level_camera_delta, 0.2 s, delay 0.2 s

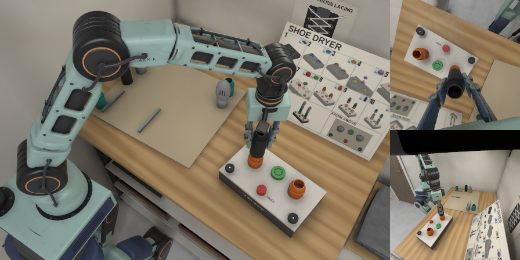R 149 770 526, 0 100 0, -100 0 1, 42. Base. Camera 1746, -3 81 59, 100 4 0

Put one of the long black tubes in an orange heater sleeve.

R500505501500500500489 B500500500
